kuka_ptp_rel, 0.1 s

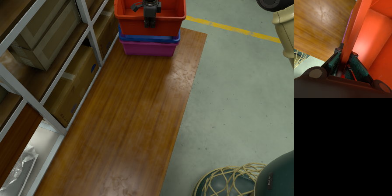R joints 138 13 -18 76 -2 -56 142, 842 -544 301, 3 -10 -99, 29 -95 10, 2. Torso joints 690. Camera 587 238 1109, 15 -43 -89, -94 -33 0

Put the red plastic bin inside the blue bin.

PTP_REL {A1 -0.61, A2 0.50, A3 -0.06, A4 -0.71, A5 -0.05, A6 0.03, A7 -0.32}
GRIP(0.0)
